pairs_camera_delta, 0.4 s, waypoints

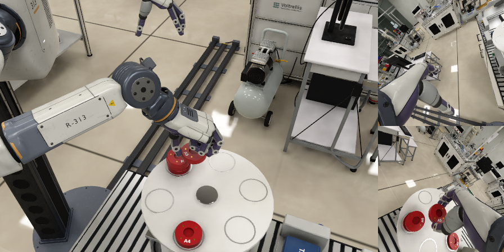R 12 52 737, 1 73 69, 100 -7 6, 50, tips 15 12 124, 24 77 125, 7 77 125, -11 42 56, -22 42 51. L -81 -262 938, 0 72 69, -100 7 -7, 96, tips 15 12 123, 21 -106 124, 4 -106 125, -13 -107 122, -28 -104 102. Base. Camera 1746, 0 -72 -69

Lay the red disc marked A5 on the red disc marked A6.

R: position x=-28 y=-14 z=+28 rotation rx=+0.1 ry=-0.2 rz=+0.1 grip=-15 thumb thumb_x=+1 thumb_y=+14 thumb_z=-2 index index_x=-1 index_y=-8 index_z=-1 middle middle_x=+0 middle_y=-8 middle_z=-2 ring ring_x=+0 ring_y=+0 ring_z=+0 little little_x=+1 little_y=-1 little_z=+1 | L: position x=+0 y=+0 z=+0 | base forward=+0 left=+0 turn_left=+0.0
